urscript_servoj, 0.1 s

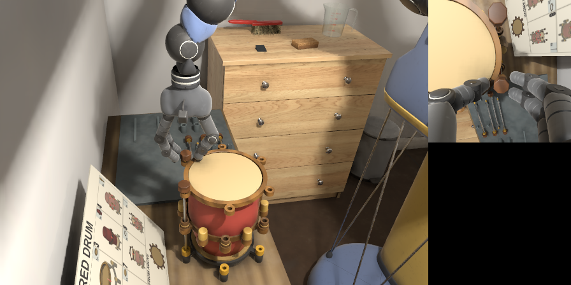R joints 128 2 -147 98 -32 31 -160, 798 6 274, 1 0 -100, 96 -29 0, 32, tips 0 -28 176, 15 26 178, -15 27 178. Torso joints 738. Base. Camera 889 672 782, -19 -79 -58, -98 21 3
servoj([2.2423, 0.0297, -2.5601, 1.7076, -0.5521, 0.5462, -2.7984])
rq_move(201)
set_thumb([0.000, -0.028, 0.176])
set_index([0.015, 0.026, 0.178])
set_middle([-0.015, 0.027, 0.178])
set_torso([0.738])
set_base([0.000, 0.000, 0.0000])

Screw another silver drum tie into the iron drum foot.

servoj([2.2422, 0.0297, -2.5593, 1.7072, -0.5534, 0.5465, -2.7944])
rq_move(203)
set_thumb([0.000, -0.027, 0.176])
set_index([0.015, 0.025, 0.178])
set_middle([-0.015, 0.025, 0.178])
